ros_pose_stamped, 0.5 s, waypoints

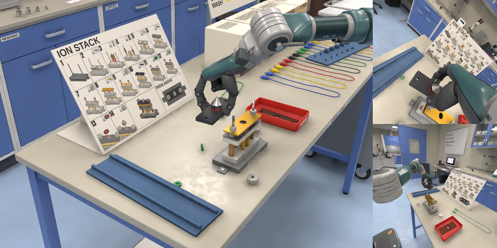R 483 -276 183, 1 0 -100, 100 -5 1, 38, tips 15 20 124, 24 73 125, 7 73 125, -10 43 56, -22 42 51. Base. Camera 167 528 636, 38 -78 -50, -90 -44 0
pose: {position: {x: 0.4831, y: -0.2758, z: 0.1826}, orientation: {x: 0.725, y: 0.689, z: 0.005, w: 0.002}}
gripper: {position: 0.0385}
thumb: {thumb_x: 0.0155, thumb_y: 0.0199, thumb_z: 0.1242}
index: {index_x: 0.0241, index_y: 0.0733, index_z: 0.1253}
middle: {middle_x: 0.0068, middle_y: 0.0734, middle_z: 0.1253}
ring: {ring_x: -0.0100, ring_y: 0.0431, ring_z: 0.0558}
little: {little_x: -0.0218, little_y: 0.0418, little_z: 0.0505}
base: {forward: 0.0000, left: 0.0000, turn_left: 0.000}

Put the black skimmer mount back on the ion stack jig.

pose: {position: {x: 0.4474, y: -0.3729, z: 0.1748}, orientation: {x: 0.759, y: 0.651, z: 0.004, w: 0.001}}
gripper: {position: 0.0243}
thumb: {thumb_x: 0.0173, thumb_y: 0.0427, thumb_z: 0.1182}
index: {index_x: 0.0227, index_y: 0.0610, index_z: 0.1226}
middle: {middle_x: 0.0062, middle_y: 0.0620, middle_z: 0.1211}
ring: {ring_x: -0.0101, ring_y: 0.0433, ring_z: 0.0557}
little: {little_x: -0.0214, little_y: 0.0418, little_z: 0.0504}
